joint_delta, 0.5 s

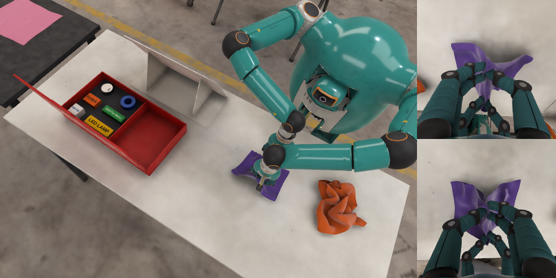R joints 104 36 -91 106 89 -70 -14, 404 10 90, 9 4 -100, -27 96 2, 0, tips 0 -8 145, 12 9 145, -12 6 147. L joints 113 31 -111 77 -57 64 -19, 490 31 83, -11 -1 -99, 27 -96 -2, 0, tips 0 6 142, 12 -8 144, -12 -8 145. Torso joints 475. Base. Camera 917 101 1041, -37 -30 -88, -71 71 6

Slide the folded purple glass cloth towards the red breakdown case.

R586382553381586437580500t500528483i500482491m500475486 L551639516590499563396500t500480488i500517492m500518491 B500500500
